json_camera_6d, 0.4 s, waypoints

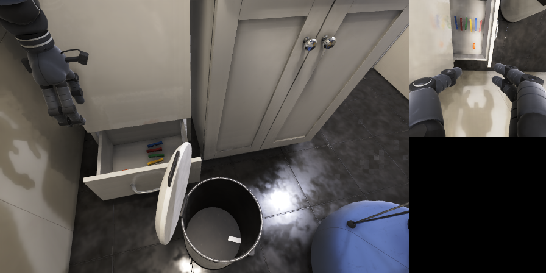R -360 -79 581, -2 65 76, 23 74 -63, 68, tips 0 -46 176, 15 45 178, -15 45 178. Camera 859, 5 -58 -82
{"arm": {"position": [-0.360, -0.079, 0.581], "rotation": [0.972, -0.161, 0.169, 0.232, 0.743, -0.628], "gripper": 0.068, "thumb": [0.000, -0.046, 0.176], "index": [0.015, 0.045, 0.178], "middle": [-0.015, 0.045, 0.178]}}

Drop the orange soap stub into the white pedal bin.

{"arm": {"position": [-0.364, -0.021, 0.663], "rotation": [0.972, -0.162, 0.168, 0.232, 0.743, -0.628], "gripper": 0.068, "thumb": [0.000, -0.046, 0.176], "index": [0.015, 0.045, 0.178], "middle": [-0.015, 0.045, 0.178]}}
